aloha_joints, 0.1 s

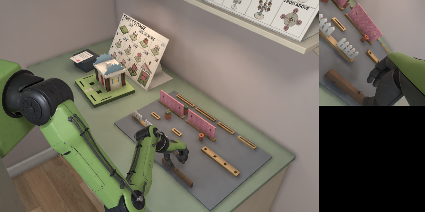R joints -17 40 112 -72 44, 379 -427 900, -10 -26 -96, 87 -48 3, 30, tips 15 25 124, 24 69 126, 6 69 125, -10 40 66. Torso joints 825. Base. Camera -393 -641 1859, 72 27 -64, 36 -93 1
[-0.302, 0.706, 1.953, -1.253, 0.773, 0.31, 0.015, 0.025, 0.124, 0.024, 0.069, 0.126, 0.006, 0.069, 0.125, -0.010, 0.040, 0.066, 0.825, 0.000, 0.000, 0.000]

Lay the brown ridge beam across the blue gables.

[-0.300, 0.699, 1.940, -1.240, 0.768, 0.31, 0.015, 0.024, 0.125, 0.023, 0.069, 0.126, 0.006, 0.069, 0.126, -0.010, 0.040, 0.066, 0.825, 0.000, 0.000, 0.000]
